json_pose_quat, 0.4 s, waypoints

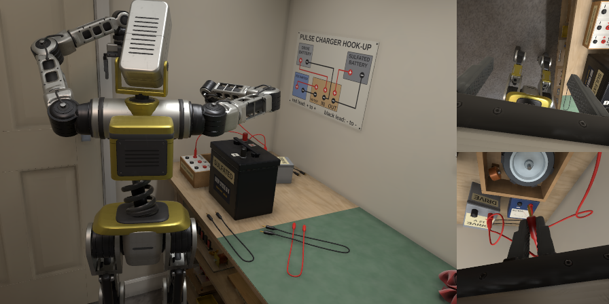R 504 -354 258, 34 -39 -85, 74 67 -1, 11. L 397 72 484, 0 0 -100, 0 -100 0, 110. Base. Camera -1110 -7 754, 91 -22 -35, -20 -98 7
{"right": {"position": [0.504, -0.354, 0.258], "rotation": [0.245, 0.389, 0.881, -0.114], "gripper": 0.011}, "left": {"position": [0.397, 0.072, 0.484], "rotation": [0.000, -1.000, 0.000, 0.000], "gripper": 0.110}, "base": [0.000, 0.000, 0.000]}

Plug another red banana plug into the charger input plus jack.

{"right": {"position": [0.489, -0.277, 0.206], "rotation": [0.411, 0.424, 0.770, -0.240], "gripper": 0.000}}
